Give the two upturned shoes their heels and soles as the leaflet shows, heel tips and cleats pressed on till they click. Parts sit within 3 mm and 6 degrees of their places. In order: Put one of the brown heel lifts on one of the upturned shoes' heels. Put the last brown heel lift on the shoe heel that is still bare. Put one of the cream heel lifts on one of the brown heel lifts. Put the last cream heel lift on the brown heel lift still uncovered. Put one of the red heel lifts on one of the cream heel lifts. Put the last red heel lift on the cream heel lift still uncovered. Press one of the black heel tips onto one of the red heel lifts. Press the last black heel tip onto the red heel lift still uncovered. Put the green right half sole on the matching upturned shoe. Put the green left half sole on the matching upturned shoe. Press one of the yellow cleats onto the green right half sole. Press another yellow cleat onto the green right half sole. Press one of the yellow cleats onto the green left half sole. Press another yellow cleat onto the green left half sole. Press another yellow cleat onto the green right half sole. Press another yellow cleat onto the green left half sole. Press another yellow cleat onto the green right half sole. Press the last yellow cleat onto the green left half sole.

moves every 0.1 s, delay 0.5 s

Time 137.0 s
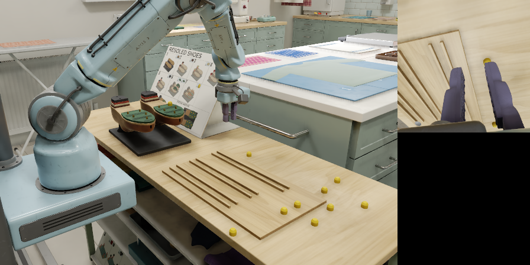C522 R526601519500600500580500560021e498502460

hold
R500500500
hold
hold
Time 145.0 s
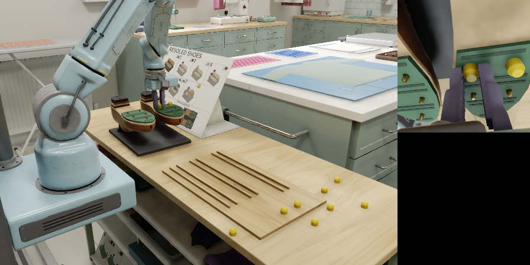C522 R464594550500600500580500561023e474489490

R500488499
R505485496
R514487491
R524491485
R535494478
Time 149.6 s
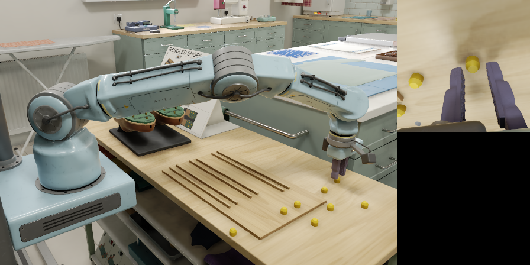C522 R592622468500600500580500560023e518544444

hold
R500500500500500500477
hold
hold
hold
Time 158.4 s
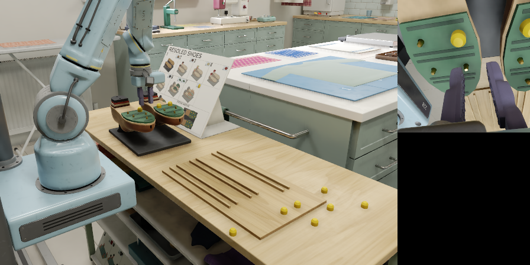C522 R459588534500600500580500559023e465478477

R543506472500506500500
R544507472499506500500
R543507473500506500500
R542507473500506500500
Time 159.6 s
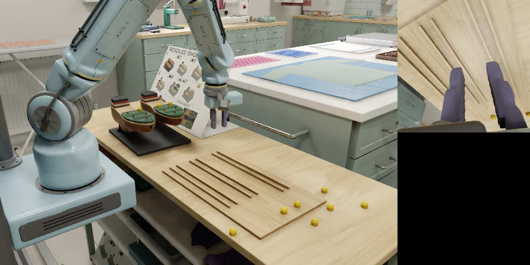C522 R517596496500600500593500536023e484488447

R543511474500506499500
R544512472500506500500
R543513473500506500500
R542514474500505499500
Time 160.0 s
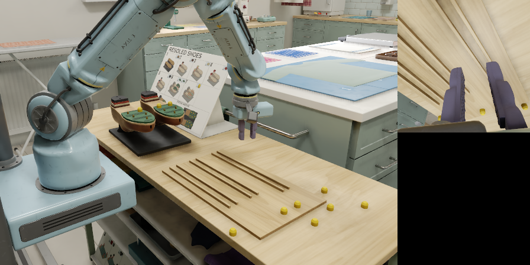C522 R536600484500600500596500527023e492496439

R541516474500505499500
R541518474500504500500e519534492
R538519477500502500500e518535494
R530517482e514530497
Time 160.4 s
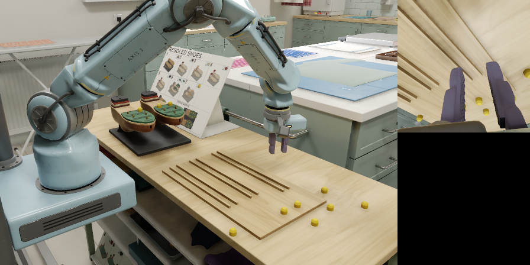C522 R555606471500600500598500518023e500507434

R520513488e510522499
R512508493
hold
R501501500
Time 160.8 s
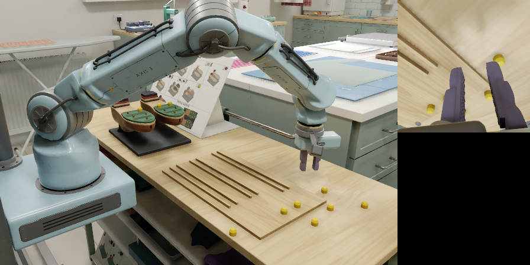C522 R573613460499600501599500513023e508521431

hold
hold
hold
R499504500
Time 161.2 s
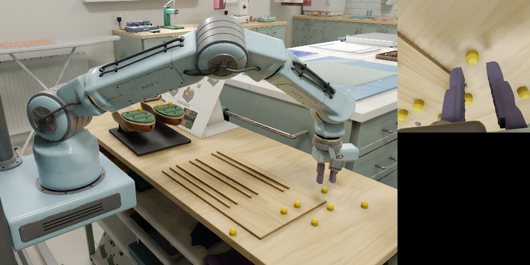C522 R579617456500600500599500513023e511528431

R499509500499501500500
R500511499
R500511500
R500509500
R500507500
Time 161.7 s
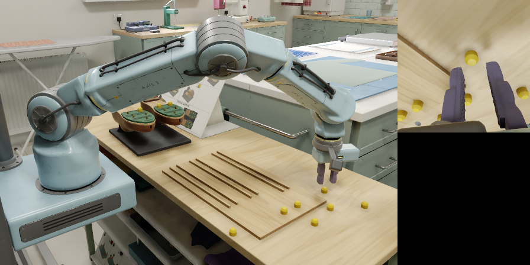C522 R579618456500600500599500513023e511528431

R500504500
hold
hold
hold
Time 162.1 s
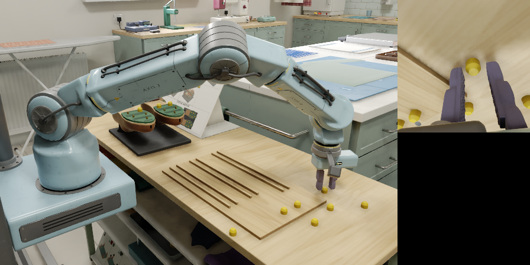C522 R578623456500600499599500512023e512530431

R500500500501500500477
hold
R500500500500500500500
hold
R500499500
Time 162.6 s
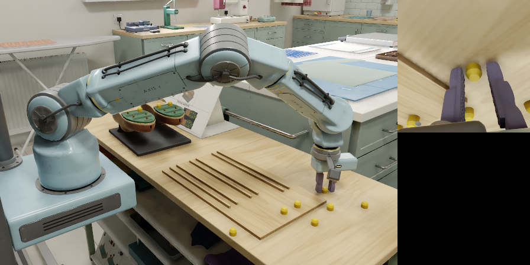C522 R578624456500600499599500512023e512531431

R500496499
R499491500
R498484501
R496478502
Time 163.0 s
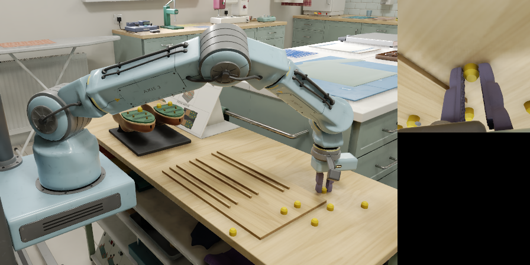C522 R578624456500600500599500512015e512531431

R494479503
R494483504
R496491502
hold
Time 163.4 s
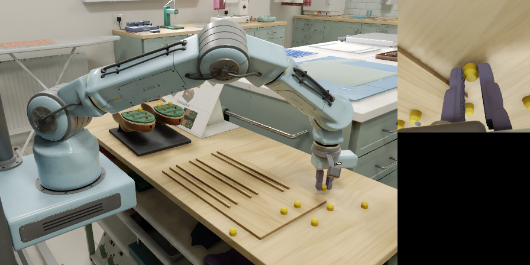C522 R578620456500600500599500512015e511528431

hold
hold
R494494504
R485488509
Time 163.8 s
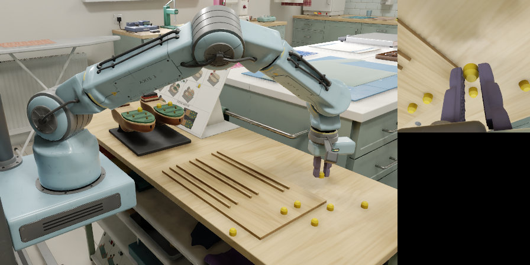C522 R576612458500600500599500512015e508522431

R474483515
R465481519e482469501
R460480523e480468502
R457481524e478468506
R455484525e478470509
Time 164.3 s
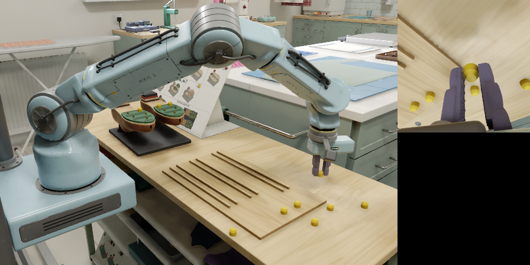C522 R574611459500600500599500512015e507519432

R455485525e478472511
R454485526e478473512
R454487526e478475513
R455488526e479477515
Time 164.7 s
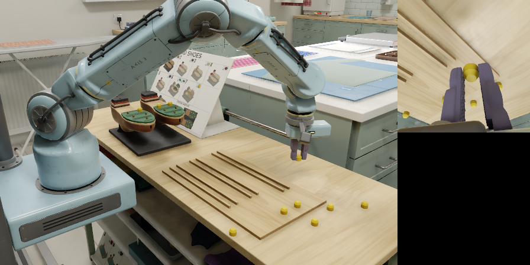C522 R558602468500600500599500512015e498504433

R454489526e478479516
R454490526e478481516
R454490526e478482517
R454491526e478483518
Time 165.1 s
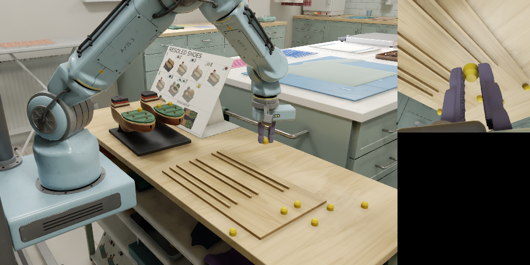C522 R538596479501600500599499512015e487492438

R454492526499500500500e479485518
R454493526
R454493526
R455494526
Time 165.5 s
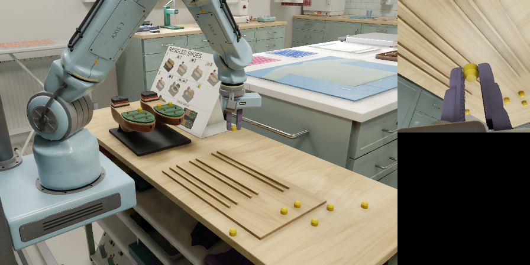C522 R518591491500600500599500512015e477483446

R454495527
R453496527
R453497526
R455499526
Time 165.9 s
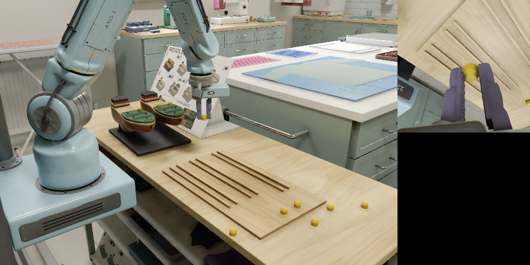C522 R497587503501600499599499512015e468476454

R455501526
R454502527
R454504526
R457509524e498506529
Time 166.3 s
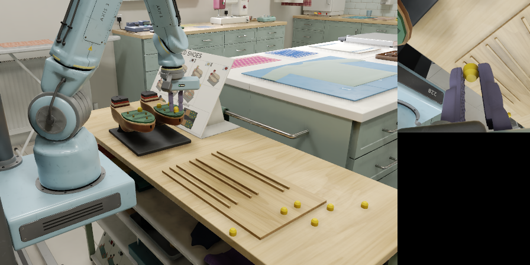C522 R476585515501600500599499512015e459473464

R461512523e500509531
R473512517e499508525
R483510510e499506518
R492505505e500503510
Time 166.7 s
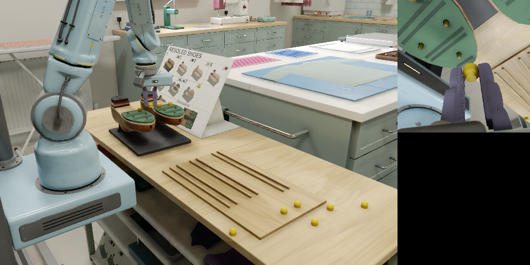C522 R455585527500600500599500512015e454473475

R498501501e500500503
hold
hold
R501501499
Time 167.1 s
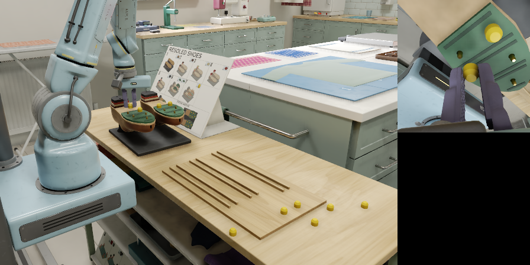C522 R440591535500600499599500512015e454476486

R502503498
R501504499
R500505500
R500505500
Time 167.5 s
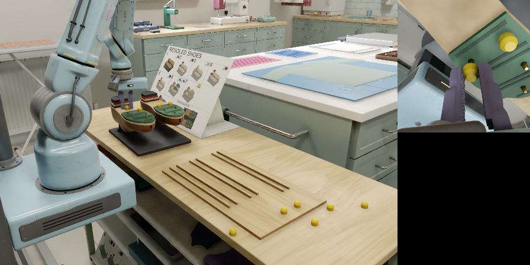C522 R439591536500600500599500512015e454476487

R500506500
R500507500
R500506500
R501505499
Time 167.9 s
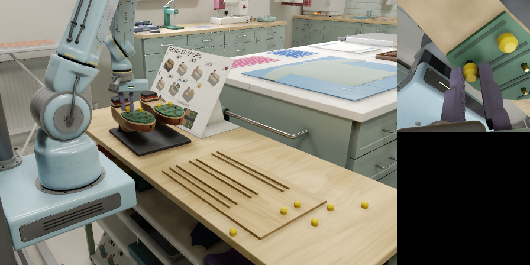C522 R440593535500600500599500512015e454477488

hold
hold
R500502500
R500500500
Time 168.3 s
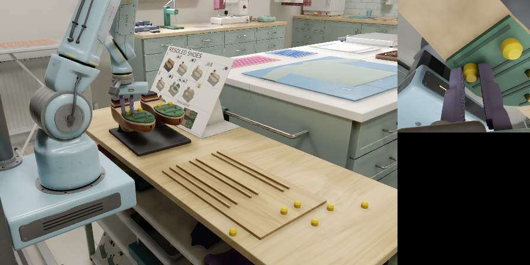C522 R439595536500600500599500512015e455478490

R500499500
hold
hold
hold
hold
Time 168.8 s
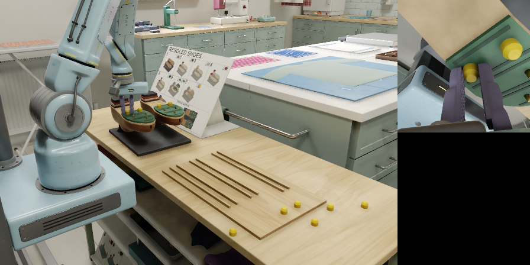C522 R439595536500600500599500512015e455478489

R500499500500500500514
R500499500500500500507
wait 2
R500499500
R499498500
R499493500
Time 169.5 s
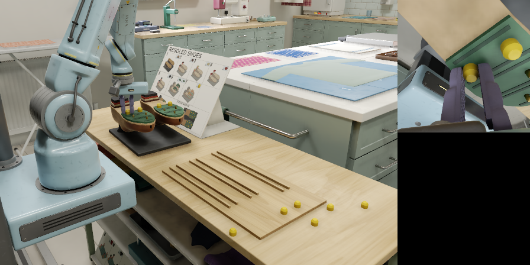C522 R439595536500600500599500512019e455478489

R499486499
R506481495
R516479489
R526483481
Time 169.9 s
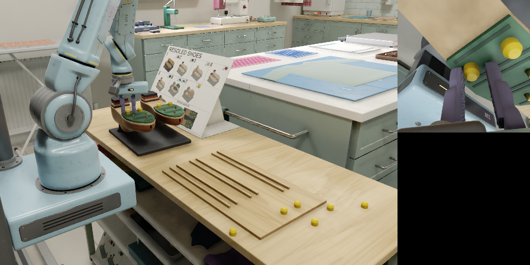C522 R439594536500600500599500512022e455477489

R535489473
R540493467e500494466
R541497463e501495468
R539500463e501497473
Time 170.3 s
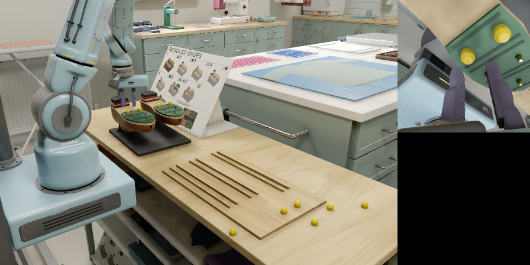C522 R443586533500600500599500512022e452474480

R539502462
R538503461
R535504460
R533506459
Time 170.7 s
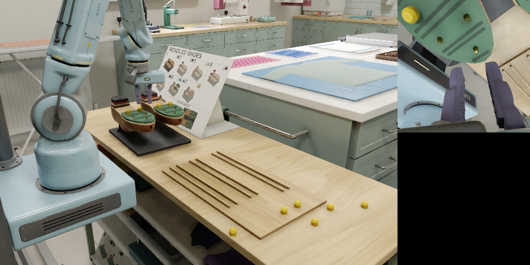C522 R459583519500600500599500512022e452470466

R533507457
R532507457
R530508456e511506474
R528509454500500500500
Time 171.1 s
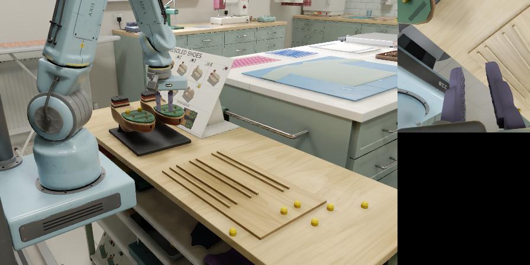C522 R476584502500600500599500512022e453470455

R526510455
R525511455
R525512453
R522513452
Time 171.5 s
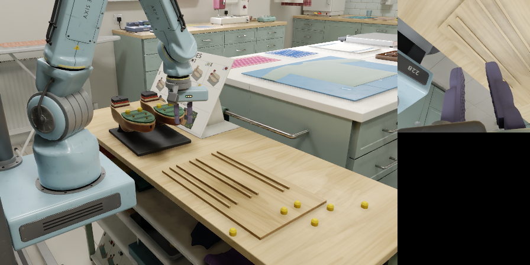C522 R490588482500600500599500512022e457472444

R520514453
R518516453
R517517452e509517467
R515519453e509519467
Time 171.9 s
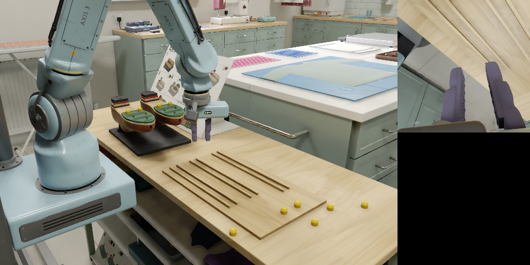C522 R502593461500600500599500512022e462476432

R513523453e509520469
R511525456e510521472
R509528459e511522475
R506526468e511520480
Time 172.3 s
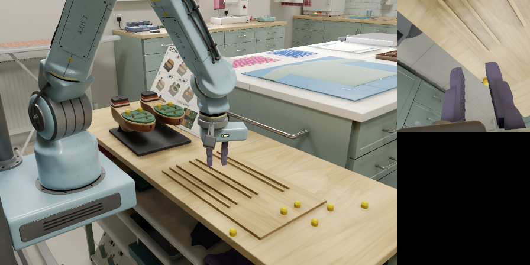C522 R510600440500600500599500512022e466482419

R504521480e509515486
R502513490e506509493
R501505497e502503499
Re500500501
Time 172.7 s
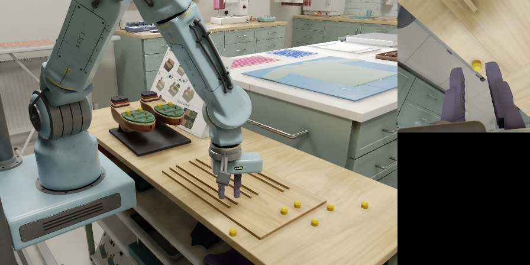C522 R515611420500600500599500512022e471492406

R500499500501500500500
R500500500
hold
R500503500
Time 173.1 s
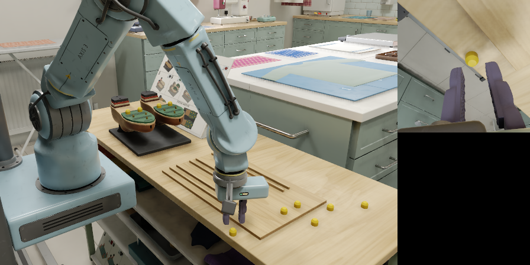C522 R516617414500600499599500512022e473497402

R500507499
R500510498
R500510499
R500510500
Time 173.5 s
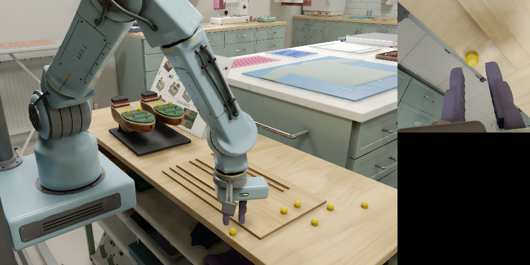C522 R516617414500600500599500512022e473497401

R500509500
R500505500
hold
hold
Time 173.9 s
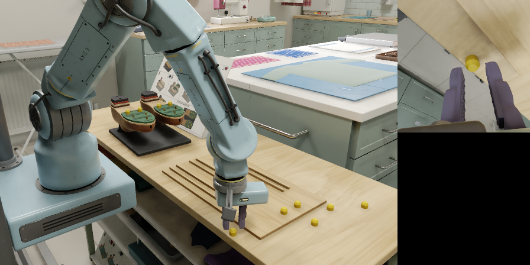C522 R516621413500600500599500512022e475500400

R500500500500500500478
hold
hold
hold
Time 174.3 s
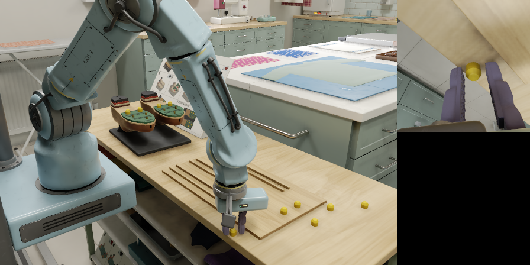C522 R516624413500600500599500512022e477501401

hold
hold
hold
R500496500
R500491501
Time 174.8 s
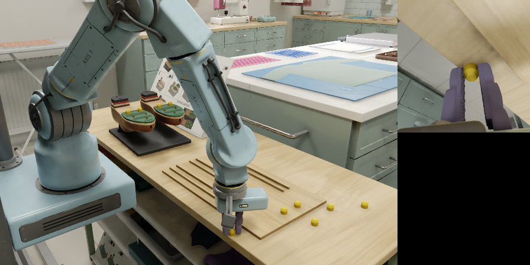C522 R516624413500600500599500512015e477501401

R499484503
R498478505
R498479506
R498484506
R499491504
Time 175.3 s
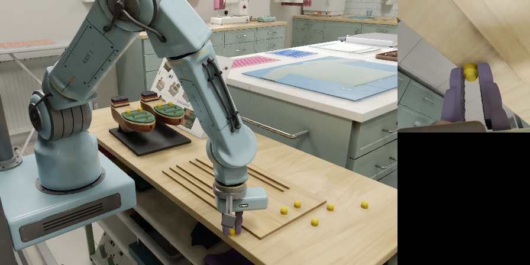C522 R516622413500600500599500512014e476500401

hold
hold
hold
R498494507
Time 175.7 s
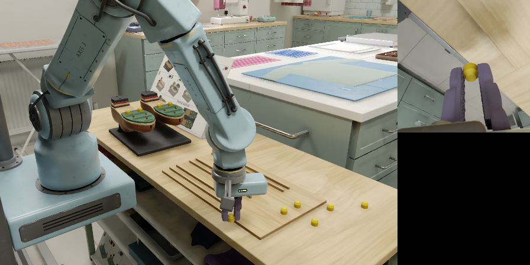C522 R515614415500600500599500512014e471494403

R496487516
R492481529
R489479539
R487479546
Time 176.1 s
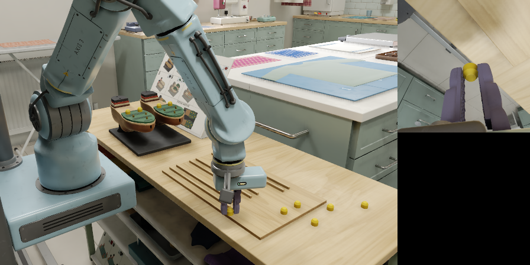C522 R515612416500600500599500512014e470494403

R486480548
R486482549
R485484550
R485485550499500500500
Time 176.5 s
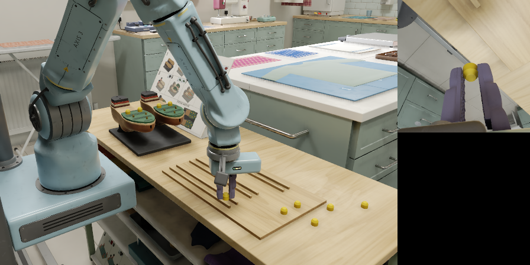C522 R512605428500600500599500512014e467487412

R486486550
R486487552e498492525
R485488552
R486489552
